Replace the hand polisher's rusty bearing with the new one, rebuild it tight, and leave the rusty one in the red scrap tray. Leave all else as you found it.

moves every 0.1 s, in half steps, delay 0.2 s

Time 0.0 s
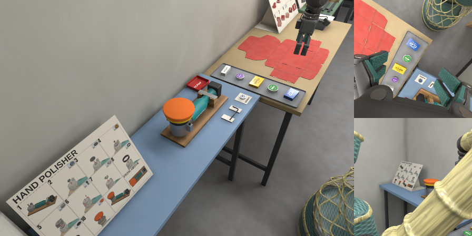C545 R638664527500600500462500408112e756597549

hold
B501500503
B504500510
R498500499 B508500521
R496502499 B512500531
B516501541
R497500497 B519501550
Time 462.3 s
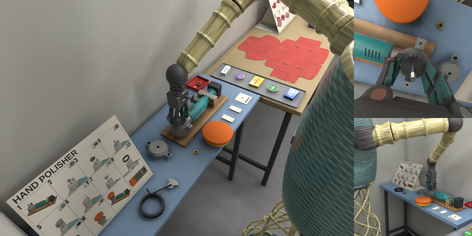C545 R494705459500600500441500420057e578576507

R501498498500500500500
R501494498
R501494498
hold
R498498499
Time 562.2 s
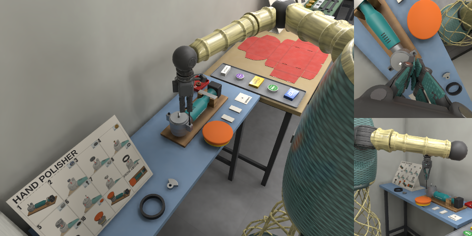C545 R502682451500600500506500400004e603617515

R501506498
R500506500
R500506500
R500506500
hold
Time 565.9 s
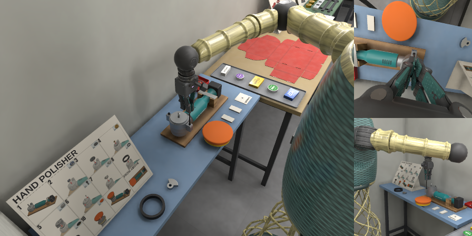C545 R503683453500600500431500428004e605619516

R500502500
hold
hold
R500502500498508499500
R502502501498512499500
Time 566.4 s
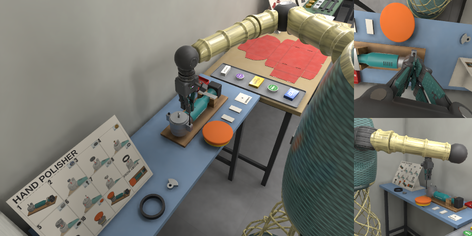C545 R503683453500600500427500432004e606620516

R501502503498516499500
R501502503498518499500
R501502503500516500500
R501502503500512500500
hold
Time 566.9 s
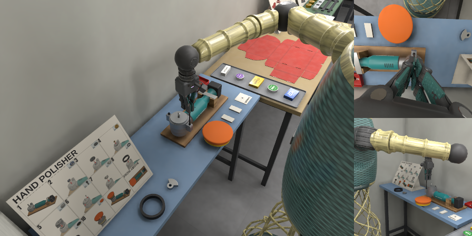C545 R504683453500600500422500437004e606620516

hold
R499502502498510499500
R499502502498512499500
R501502503500514500500
R501502503500516500500
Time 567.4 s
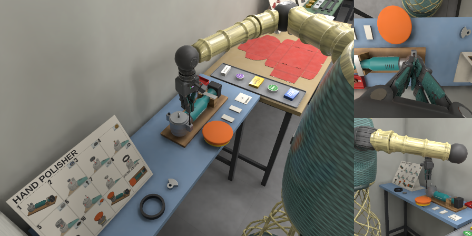C545 R504683453500600500419500442004e606620516

R501502503498516499500
R501502503498514499500
hold
hold
R499502502500510500500
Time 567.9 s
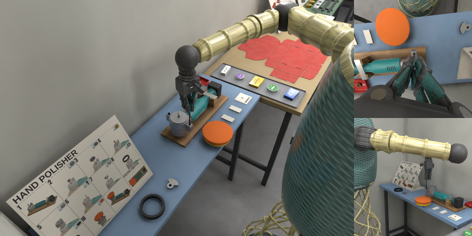C545 R504683454500600500414500448004e607620516

R499502502500512500500
R501502503498516499500e505510497
R501502504498518499500
R501502503500516500500
R501502503500514500500
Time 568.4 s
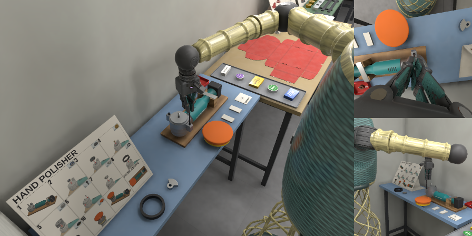C545 R504683454500600500411500453004e607621516

hold
hold
R499502502499510502500
R501502503499512502500
R501502503500516500500
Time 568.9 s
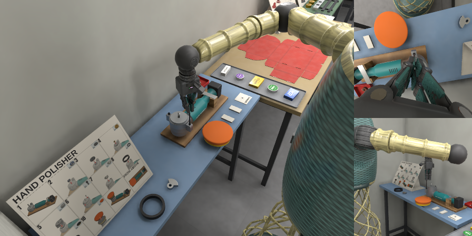C545 R504683454500600500409500458004e607621516

R501502503500518500500
R501502503498518499500
R501504503497516501500
hold
R501504503500508500500
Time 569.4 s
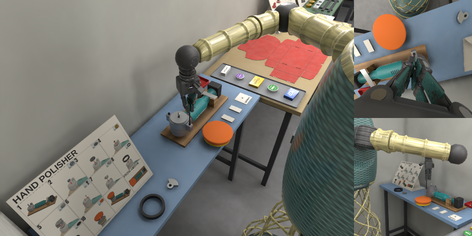C545 R504683454500600500406500466004e607621516

hold
hold
R501504503500510500500
R501502503500512500500
R501502503500516500500
